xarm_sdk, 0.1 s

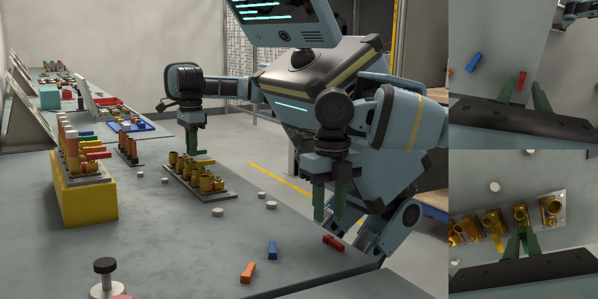R 447 -102 72, 0 1 -100, 1 -100 -1, 16. L 357 437 62, 0 0 -100, -100 2 0, 36. Base. Camera 877 1118 408, -39 -89 -25, -91 40 -1
right.set_servo_cartesian([447.1, -102.0, 72.4, -179.7, 0.1, 0.3])
right.set_gripper_position(121)
left.set_servo_cartesian([357.2, 436.7, 62.2, 179.9, 0.1, -90.9])
left.set_gripper_position(280)
base.move(0.0, 0.0, 0.0)

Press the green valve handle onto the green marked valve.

right.set_servo_cartesian([447.0, -102.1, 71.5, -179.7, 0.1, 0.3])
right.set_gripper_position(94)
left.set_servo_cartesian([357.2, 436.7, 62.1, 179.9, 0.1, -90.9])
base.move(-0.1, 0.1, 0.0)
